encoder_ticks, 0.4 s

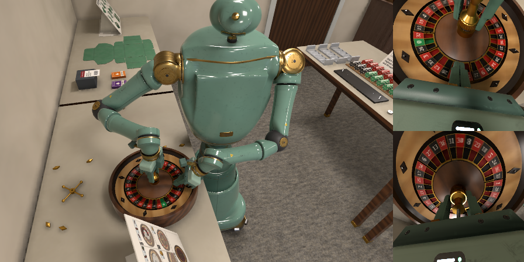R joints 4 59 -15 135 101 -126 -157, 294 -320 937, 0 0 -100, -92 39 0, 36. L joints 42 -5 -74 83 71 -70 -7, 307 -229 894, -10 -66 -75, -99 15 -1, 0. Torso joints 393. Base. Camera 913 -245 1754, -72 11 -68, 12 99 3
2090,2718,1876,3581,3201,612,258,36,2527,1986,1202,2991,2853,1252,1974,0,393,0,0,2048

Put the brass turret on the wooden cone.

2084,2705,1883,3577,3198,601,255,26,2526,1986,1202,2989,2853,1255,1971,0,394,0,0,2048
